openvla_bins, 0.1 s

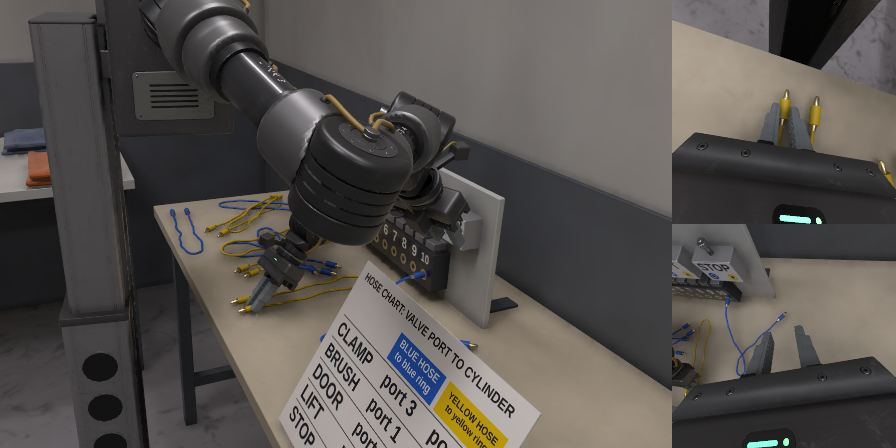R 184 21 1044, 43 55 71, 70 29 -65, 30. L -175 173 1363, -58 81 -2, -49 -33 81, 13. Base. Camera 687, 3 -93 -37

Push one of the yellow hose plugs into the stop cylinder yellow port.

128 128 128 128 128 128 70 132 119 123 128 121 125 0 128 128 128
